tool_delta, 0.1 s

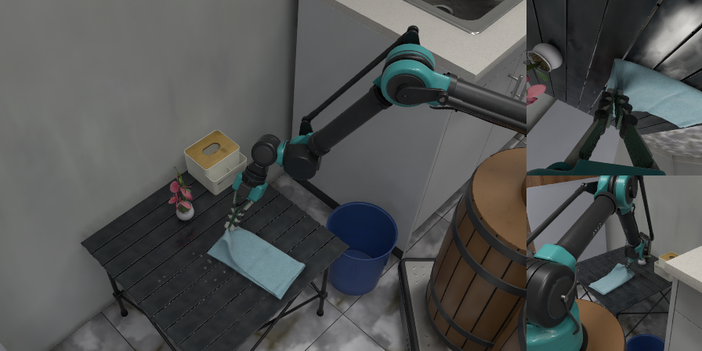R -92 1399 1025, -40 85 -34, 84 19 -51, 3. Camera 1897, 0 76 65, 100 0 0

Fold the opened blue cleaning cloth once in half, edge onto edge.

R498499521500506499497
